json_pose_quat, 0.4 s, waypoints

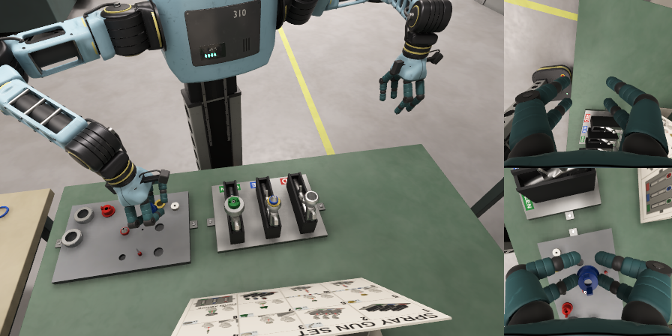R 415 -288 131, 12 27 -95, 91 -42 0, 15, tips 19 -16 109, 19 16 109, -19 19 111, -19 -19 112. L 380 400 216, 9 -1 -100, 99 -9 9, 49, tips 19 33 131, 19 -33 131, -19 -33 131, -19 33 131. Base. Camera 830 -237 715, -59 26 -77, 40 92 1
{"right": {"position": [0.415, -0.288, 0.131], "rotation": [0.083, -0.833, -0.532, -0.127], "gripper": 0.015, "thumb": [0.019, -0.016, 0.109], "index": [0.019, 0.016, 0.109], "middle": [-0.019, 0.019, 0.111], "ring": [-0.019, -0.019, 0.112]}, "left": {"position": [0.380, 0.400, 0.216], "rotation": [0.034, 0.738, 0.673, 0.029], "gripper": 0.049, "thumb": [0.019, 0.033, 0.131], "index": [0.019, -0.033, 0.131], "middle": [-0.019, -0.033, 0.131], "ring": [-0.019, 0.033, 0.131]}, "base": [0.000, 0.000, 0.000]}

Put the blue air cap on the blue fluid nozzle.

{"right": {"position": [0.449, -0.186, 0.171], "rotation": [0.085, -0.832, -0.533, -0.129], "gripper": 0.016, "middle": [-0.019, 0.008, 0.104], "ring": [-0.019, -0.009, 0.104]}, "left": {"position": [0.381, 0.400, 0.216], "rotation": [0.035, 0.738, 0.673, 0.028], "index": [0.019, -0.034, 0.131]}}
